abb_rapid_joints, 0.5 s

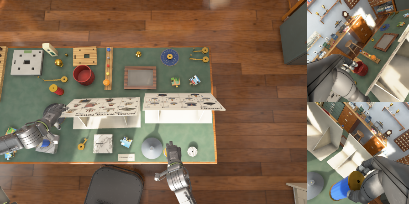R joints 47 71 -36 119 71 -73 22, 492 -297 1101, 0 -1 -100, 95 31 0, 34, tips 13 15 104, 20 63 105, 4 62 105, -9 35 47, -18 35 43. L joints 96 60 -82 119 67 -81 59, 516 216 1158, 0 0 -100, -100 0 0, 81, tips 13 10 103, 18 -89 104, 3 -90 105, -11 -90 102, -24 -88 86. Torso joints 797. Base. Camera 510 -218 2115, 19 5 -98, 26 -97 0
T_ROB_R: MoveAbsJ [46.8,71.4,-35.6,118.8,70.6,-72.9,22.0], vmax, fine, tool0;
T_ROB_R: g_MoveTo 34.5;
T_ROB_R: Set_thumb [13.0,15.4,104.2];
T_ROB_R: Set_index [20.0,62.6,105.2];
T_ROB_R: Set_middle [4.1,62.5,104.8];
T_ROB_R: Set_ring [-8.8,35.3,47.0];
T_ROB_R: Set_little [-18.2,34.9,42.6];
T_ROB_L: MoveAbsJ [96.1,59.9,-81.9,118.6,67.4,-81.0,59.4], vmax, fine, tool0;
T_ROB_L: g_MoveTo 80.6;
T_ROB_L: Set_thumb [12.6,10.3,103.3];
T_ROB_L: Set_index [17.7,-89.0,104.3];
T_ROB_L: Set_middle [3.4,-89.5,105.2];
T_ROB_L: Set_ring [-10.6,-90.1,102.1];
T_ROB_L: Set_little [-23.7,-87.9,85.7];
Set_torso [796.8];
Set_base [0.0,0.0,0.0];

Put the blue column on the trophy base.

T_ROB_R: MoveAbsJ [71.9,58.4,-59.8,125.2,71.3,-75.8,31.8], vmax, fine, tool0;
T_ROB_R: g_MoveTo 19.5;
T_ROB_R: Set_thumb [14.8,39.5,97.8];
T_ROB_R: Set_index [18.4,50.2,102.6];
T_ROB_R: Set_middle [4.8,49.4,100.5];
T_ROB_R: Set_ring [-9.0,35.5,46.7];
T_ROB_R: Set_little [-17.7,34.1,43.2];
T_ROB_L: MoveAbsJ [96.0,60.0,-82.0,118.7,67.4,-80.9,59.4], vmax, fine, tool0;
Set_base [0.2,0.0,0.0];
